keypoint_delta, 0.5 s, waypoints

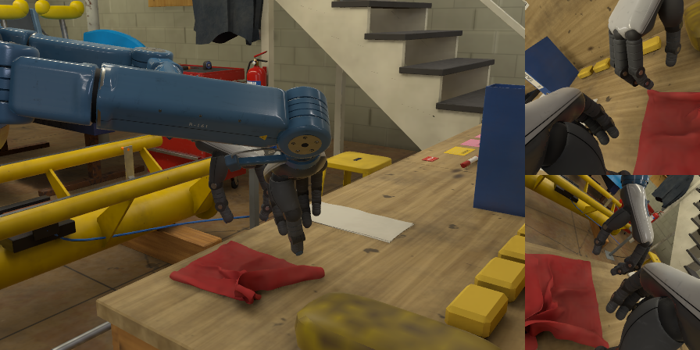R 52 385 937, 14 99 10, -17 -7 98, 57, tips 21 27 177, 30 105 178, 6 105 178, -18 106 172, -39 109 155. L -38 402 1105, 11 99 -5, -99 11 7, 56, tips 21 -28 177, 30 -105 178, 5 -106 178, -18 -106 173, -39 -109 155. Camera 1345, 0 28 96, 100 1 0

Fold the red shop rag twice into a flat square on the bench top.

R522504523497500490500502499t500499500i500500500m500500500l500499500 L486512501480496498480508528t500501500i500500499m500500499r500500500l500500500
